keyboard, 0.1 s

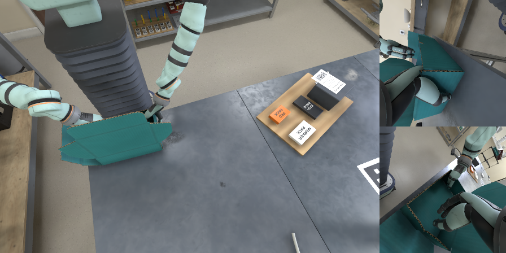R -341 628 318, -13 98 -18, 95 17 26, 14, tips 13 27 105, 18 54 105, 3 53 105. L -149 707 375, 19 86 -47, 93 -1 36, 5, tips 12 -27 104, 17 -43 105, 4 -47 102. Base. Camera 1483, -1 88 47, 100 2 0

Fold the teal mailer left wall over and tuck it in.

R> d14 r4 w2 e1 l1 x9 thumb 0 2 0 index 0 -2 0 middle 0 -3 0 L> x5
